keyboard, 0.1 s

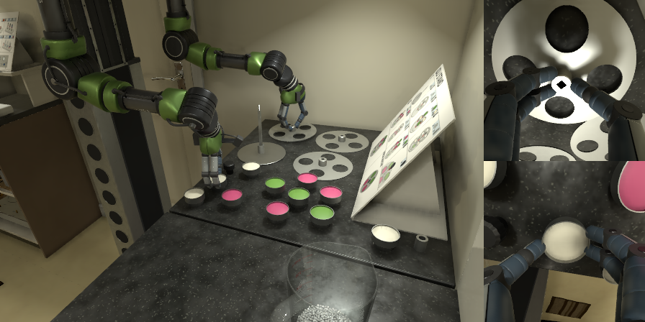R -106 458 756, 0 100 0, -13 0 -99, 44, tips 0 -30 145, 12 32 147, -12 30 147. L 153 461 1096, 0 100 0, 95 0 33, 14, tips 0 15 144, 12 -16 146, -12 -16 146. Base. Camera 1353, -4 48 88, 100 7 0

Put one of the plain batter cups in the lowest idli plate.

R> x15 L> a1 r16 s2 x14
